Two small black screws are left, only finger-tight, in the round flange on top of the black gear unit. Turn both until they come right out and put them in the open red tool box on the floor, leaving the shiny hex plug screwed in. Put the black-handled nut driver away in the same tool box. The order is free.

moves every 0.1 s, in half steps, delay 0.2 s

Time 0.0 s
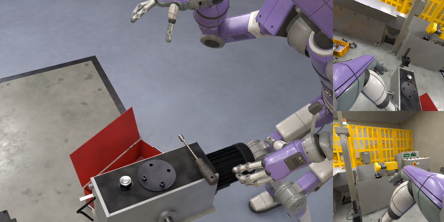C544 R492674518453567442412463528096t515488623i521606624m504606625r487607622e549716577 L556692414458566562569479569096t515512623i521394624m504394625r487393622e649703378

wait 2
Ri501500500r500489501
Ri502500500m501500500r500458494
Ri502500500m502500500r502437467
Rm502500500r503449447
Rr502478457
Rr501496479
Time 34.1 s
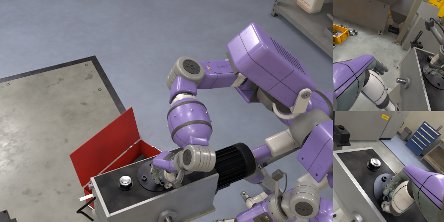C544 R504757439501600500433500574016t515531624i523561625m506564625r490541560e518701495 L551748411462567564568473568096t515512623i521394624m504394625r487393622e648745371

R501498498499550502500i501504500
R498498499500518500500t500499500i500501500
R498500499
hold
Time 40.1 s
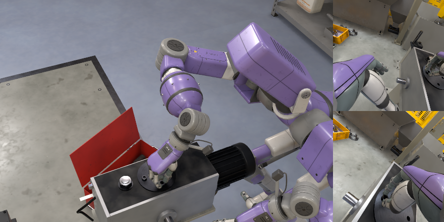C544 R503757439500600501425500434000t517535624i521559626m505541619r490543556e508708530 L551748411462566564568473568096t515512623i521394624m504394625r487393622e648746371

R501504496499398498500t506527488i502480492
R501502496499398498500t501526489i504481493
R504504493501400498500t498525490i500479492
R502504494500398500500i497478490
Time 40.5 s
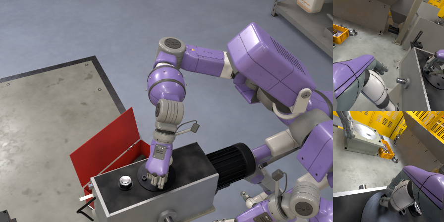C544 R502757439499600501480501402000t523536624i522560626m505541619r490543556e507713537 L551748411462566564568473568096t515512623i521394624m504394625r487393622e648746371

R502504494500396500500
R504502495498398499500e500522423
R502500494498432499500t498525488i493490496
R501500490498470499500t498525488i493492497m500500501
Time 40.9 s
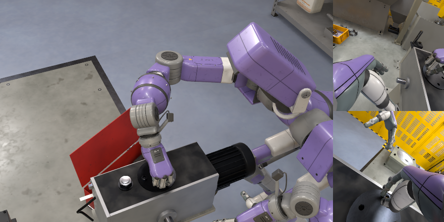C544 R503757439499600501550501413000t520538624i528551623m505540619r490543556e506721530 L551748411462567564568473569096t515512623i521394624m504394625r487393622e648746371

hold
hold
Rt499524489i497488495
Rt498517493i498493497m500506503r500499502
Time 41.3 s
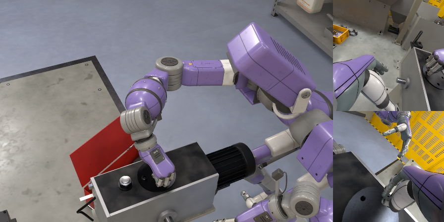C544 R503757440500600500568500426000t519540623i524553625m505538618r490543556e507722523 L551748411462567564568473569096t515512623i521394624m504394625r487393622e648746371

Rt497502499i499504500m500517506r500498506
Rt496489501i500511501m501525507r500499507
Rt495487501i500511501m501529508r500499506
Rt495487501i500509500m502530509r500499505
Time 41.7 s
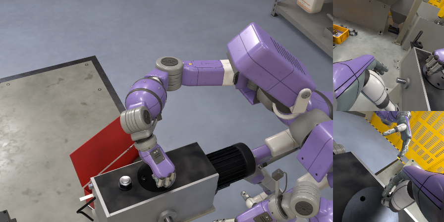C544 R503757439499600500567500426000t519537624i525560625m505542617r490541561e507722523 L551748411462567564568473568096t515512623i521394624m504394625r487393622e648746371

Rt498494500i499505500m502519504
Rt500499500m500503501
Ri499500500m500497500
Rt500502500i500499500m499495499
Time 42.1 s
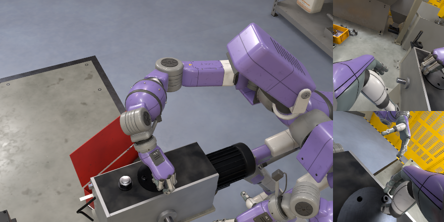C544 R503757438500600500567500426030t515525624i524568625m507572626r490540566e507722522 L551748411462566564568473568096t515512623i521394624m504394625r487393622e648746371

hold
Rt500502500
hold
Rt500502500i500498500m500498500
Rt501503500m500499500
R500502500500502500500t501508498i499495499m500496499r500500498
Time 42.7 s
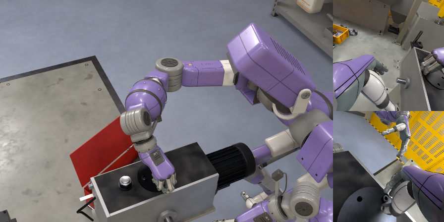C544 R503757438499600500567500426024t515527624i524567625m506567625r490540566e507722522 L551748411462566564568473568096t515512623i521394624m504394625r487393622e648746371

Rt500501500i500499500m500499500r500500501
R499502502500504500500t500498500r500500501
R499502502500516500500t500497501r500500501
R498502501500532500500
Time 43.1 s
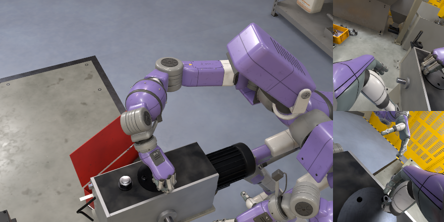C544 R503757438500600499567500425019t515530624i524565625m506564625r490540566e507722522 L551748411462566564568473568096t515512623i521394624m504394625r487393622e648746371

R498502501500562500500t500498501
R499502504500588500500e499472566
R501502504500600500500t501497501
R501502502498598499500t502497500
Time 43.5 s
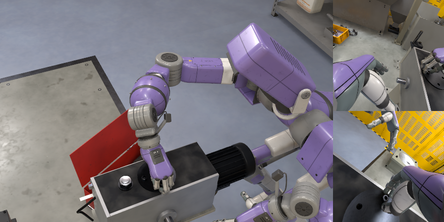C544 R502757438499600501530501405021t514529624i524565626m506565625r490540566e506719532 L551748411462566564568473568096t515512623i521394624m504394625r487393622e648746371

R503502503498596499500
R503502503498596499500e502480499
R501502502498598499500
R499502502498602499500
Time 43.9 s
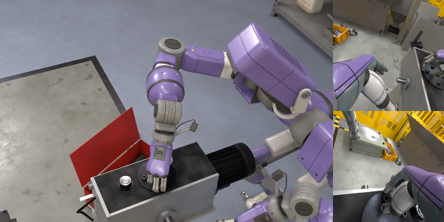C544 R503757439500600501462501408024t515527624i524567626m506565625r490540566e507712536 L551748411462566564568473568096t515512623i521394624m504394625r487393622e648746371

R501502502499606502500t502500500
R501502504501606502500t502501500i498494498e508476417
R500502506502608501500i496491497
R498502508502608499500i495488497e522472404
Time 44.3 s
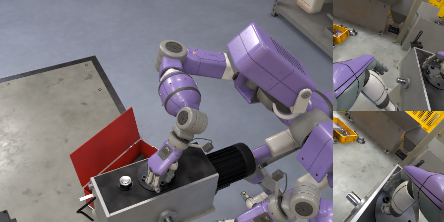C544 R504757438500600499410500457027t516527624i528573627m506565625r490540566e508708524 L551748411462566564568473568096t515512623i521394624m504394625r487393622e648746371

R497502512504612499500t499503500i494489498m500499500e527480402
R495502517506614500500t499507498i493489498m500497499r500500498e528492410
R497502524508614500500t499500500i493494499m500499500r500499500e535484416
R498502529509618498500i491496499r500500501e539480424
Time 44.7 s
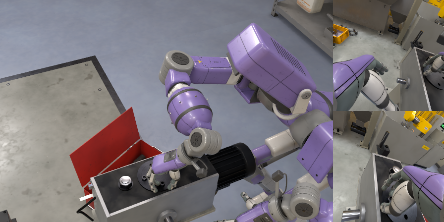C544 R504757435501600497404502528022t516530624i533568626m506567625r490540566e513705504 L551749410462566564568473568096t515512623i521394624m504394625r487393622e648746371

R502496492494464500500i493498500r500500501e488510526
R503498474i498501500
hold
R504500495 L501502498
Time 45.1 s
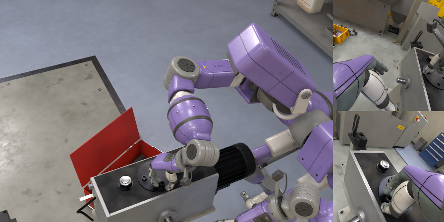C544 R504757436500600496405501532021t515528624i523563625m506566625r490540566e513705503 L551748411462567564568473569096t515512623i521394624m504394625r487393622e648746371

L500500500
R500500506
R499502518504500499500
R499502525506502500500m501497499
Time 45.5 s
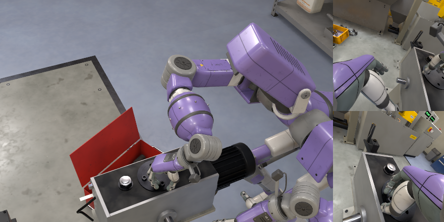C544 R504757436500600496405502532023t515528624i523565625m506567626r490540566e513705503 L551748411462566564568473568096t515512623i521394624m504394625r487393622e648746371

R500502515506502500500m500499500
R499500504502510501500
R500500500500522500500
R501502498500548500500e517490463
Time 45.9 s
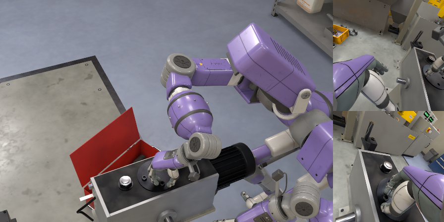C544 R504757439501600500406501533022t515528624i523565625m506565625r490540566e513705505 L551748411462566564568473568096t515512623i521394624m504394625r487393622e648746371

R502502499501578498500e533474439
R502500499500602500500m500501500e542474429
R502500499500612500500e546480428
R501500496500592500500e542484443
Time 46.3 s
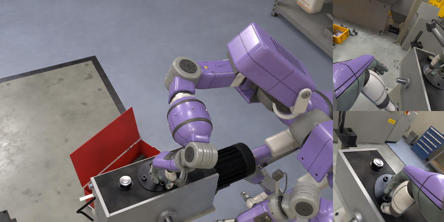C544 R504757439501600499427501569021t515528624i523565625m506565625r490540566e516703498 L551748411462566564568473568096t515512623i521394624m504394625r487393622e648746371

R501500498500548500500i501501501
hold
R500500500
R500500500500500500500
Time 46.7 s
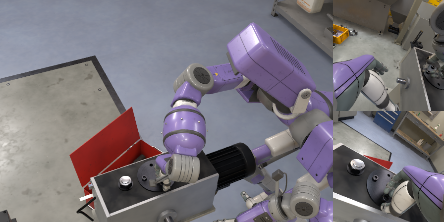C544 R504757439500600499472501596022t515528624i524565625m506566625r490540566e524700486 L551748411462567564568473568096t515512623i521394624m504394625r487393622e648746371

hold
hold
R497502497500498500500t500505500i500494500m500496500
R495502496500494500500
R497502497500480500500i500493499m500495500
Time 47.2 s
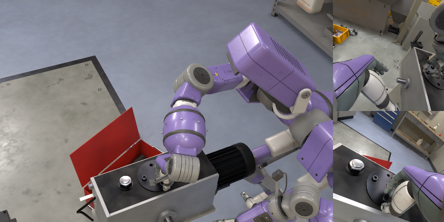C544 R504757439500600499472501596022t515528624i524565626m506565625r490540566e524700486 L551748411462566564568473568096t515512623i521394624m504394625r487393622e648746371

R498502499500464500500t500504500m500495500e486502521
R500502500500436500500t499500500i499498500m501500500
R500502500500410500500t501511497i498494498m500497498r500500498
R502502501500396500500t502521492i498489496m499492496r500500497e476470568
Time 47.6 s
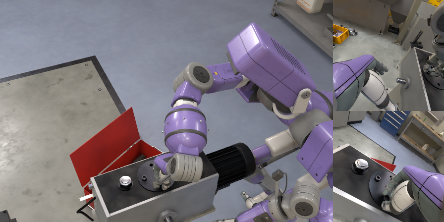C544 R504757438500600500454501589011t516533624i524559625m506559625r490540566e521699490 L551748411462566564568473568096t515512623i521394624m504394625r487393622e648746371

R502502501500394500500t502524490i498487495m499490495r500500497e469486576
R501500502500394500500t502521491m500492496r500500497
R499500502501394498500i497487495r500500497e458530594
R499500502501394498500t501520492m500492497r500500497e457554598
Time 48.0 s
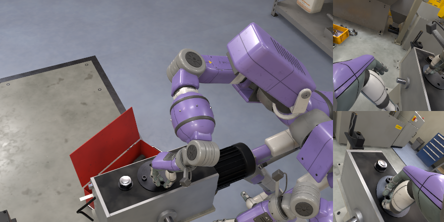C544 R504757438500600500406500535007t516536623i524558625m506558624r490540563e516696505 L551748411462566564568473568096t515512623i521394624m504394625r487393622e648746371

R499500502501396498500t501519493r500500497
R499500502500396500500t501518493i498488496m499493497r500501497
R499500502498394499500t501517494r500501497
R498502501499394498500t501515494i498489496m500494497
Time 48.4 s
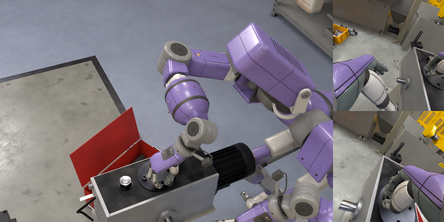C544 R504757439500600501408501461007t515536623i524558625m506558624r490540559e509705525 L551748411462566564568473568096t515512623i521394624m504394625r487393622e648746371

R498500501501394498500t501514495m500494498r500501498e498528556
R498500499501400498500t501513495i498491497m500495498
R496500499501402498500t501513496r500502499
R496500499501402498500
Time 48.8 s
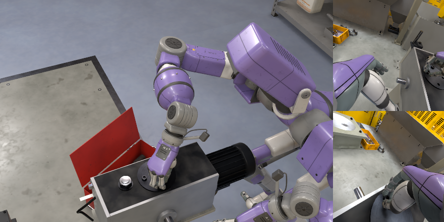C544 R504757439500600501452501412007t515536623i524557625m506558624r490541557e508710535 L551748411462566564568473568096t515512623i521394624m504394625r487393622e648746371

R496500499500400500500
R496500499501398498500
R497500497501398498500t500512496i497492497m500497499e499522425
R499500498499424498500t499511496
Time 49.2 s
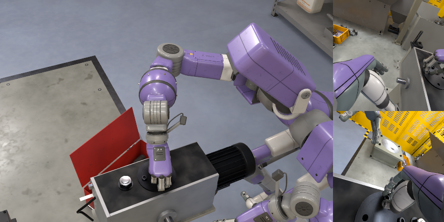C544 R503757439499600501530501405007t516536624i525557626m506558624r490543556e506720531 L551748411462566564568473568096t515512623i521394624m504394625r487393622e648746371

R499500498501466498500t499510496i498492497
hold
R499500498502500501500
hold
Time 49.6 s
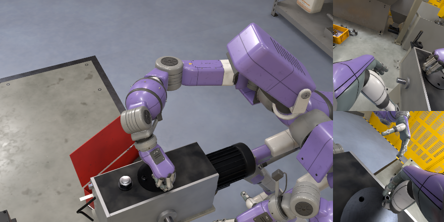C544 R503757439500600500568500426007t516535624i524558626m506558624r490543556e507722523 L551748411462567564568473568096t515512623i521394624m504394625r487393622e648746371

Rt500505499i499497499m500499500
R499500498500504500500t500499500i500501500m500501500
R498500499500516500500i500501500
R500502500502530499500t500499500i500502500m500502500
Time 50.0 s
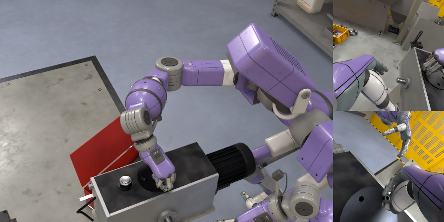C544 R503757439499600500567500426009t516534624i525558626m506558624r490543556e507722523 L551748411462566564568473568096t515512623i521394624m504394625r487393622e648746371

R500502500502556499500t500498500i500502500m500503500
R500502500500584500500t500497500i500503500m500504500e500474565
R501500502500600500500t500497500i500504500m500502500
R503500503500598500500t500499500
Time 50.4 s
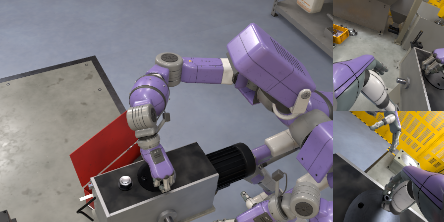C544 R503757439499600501534501406014t516532624i525560625m506561624r490543556e506719531 L551748411462566564568473568096t515512623i521394624m504394625r487393622e648746371

R502502501498598499500
R502502501498596499500t500501500e502482499
R502502499498596499500i499501500
R502502499500600500500
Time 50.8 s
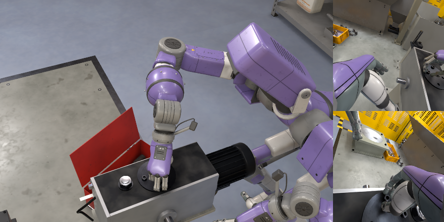C544 R503757439500600501465501406017t516531624i525563625m506562624r490543556e507712537 L551748411462566564568473568096t515512623i521394624m504394625r487393622e648746371

R500500500500606500500e505468435
R501500498500608500500
R501500498502606501500i501501501
R501502498502606501500t500499500i500502500m500501500r500498504e520480397
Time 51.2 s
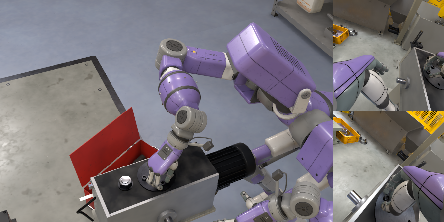C544 R504757439501600499411501454016t516531624i524563625m506562624r490543556e508707525 L551748411462567564568473568096t515512623i521394624m504394625r487393622e648746371

R501502498502606501500i500501500r500498505e527478402
R501502498502606501500
R501502498502608499500i500501500e533496408
R502502499502606499500r500500501e539486418
